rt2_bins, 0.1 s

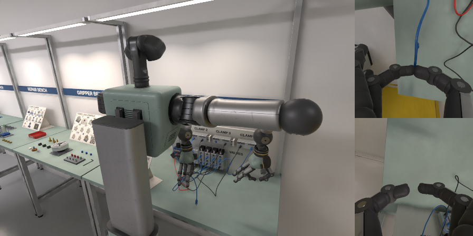R 253 -467 221, 7 3 -100, -35 94 0, 12, tips 0 -16 129, 23 102 129, 0 14 131, -23 103 129. L 195 -144 184, -11 -14 -98, 99 2 -11, 0, tips 0 9 129, 23 -78 145, 0 -5 132, -23 -78 145. Base. Camera -587 -534 793, 83 47 -31, 48 -87 -5

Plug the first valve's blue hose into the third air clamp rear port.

0 128 128 128 128 128 128 232 128 128 128 128 128 128 128 128 128 128 128 128 128 128 128 128 128 128 255 128 128 128 128 128 128 128 128 128 128 128 128 128 128 128
